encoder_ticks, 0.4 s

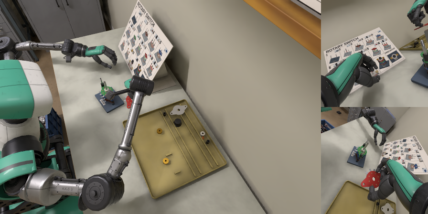R joints 131 40 -75 85 122 -85 -33, 569 -80 139, 0 0 -100, 9 100 0, 31, tips 15 16 110, 16 78 110, 7 45 63, -10 43 56, -22 42 51. L joints 112 97 -78 134 75 -20 35, 569 224 78, 50 -43 -75, -75 22 -63, 20, tips 15 -30 124, 21 -64 125, 4 -65 125, -12 -65 122, -27 -67 109. Torso joints 50. Base. Camera 432 -577 806, 27 51 -82, 89 -45 2
3543,2504,1190,3010,3438,1085,1677,31,15,16,110,16,78,110,7,45,63,-10,43,56,-22,42,51,3323,3156,1158,3569,2900,1817,2442,20,15,-30,124,21,-64,125,4,-65,125,-12,-65,122,-27,-67,109,50,0,0,2048

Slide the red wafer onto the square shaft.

3530,2425,1227,2921,3486,990,1534,16,16,20,109,16,74,109,7,45,63,-10,43,56,-22,41,52,3324,3156,1159,3569,2901,1817,2441,20,15,-29,124,21,-64,125,4,-64,125,-12,-65,122,-27,-67,109,50,0,0,2048
